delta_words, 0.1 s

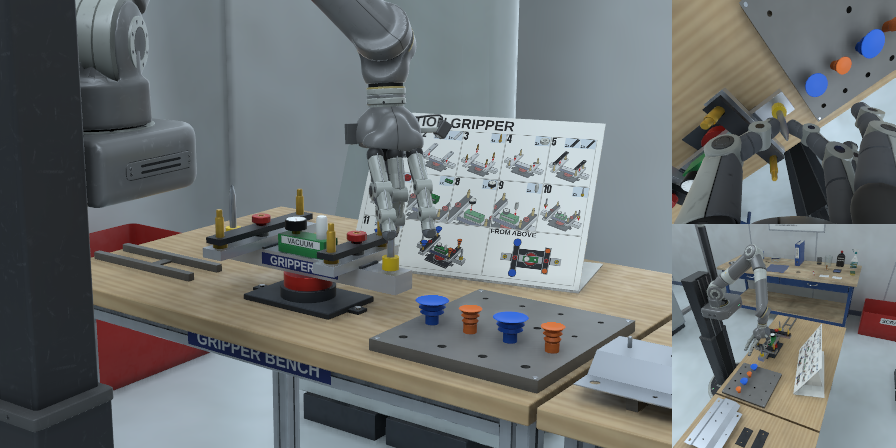R 81 398 1658, 3 99 -15, 23 -16 -96, 6, tips 0 -17 176, 30 96 176, 0 13 177, -30 99 175. Base. Camera 555, 0 24 97, 100 1 0

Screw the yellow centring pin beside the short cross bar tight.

R up 1 near 1 cw 27 close 6t500514494i500499500m500481491r500498500 B500500500
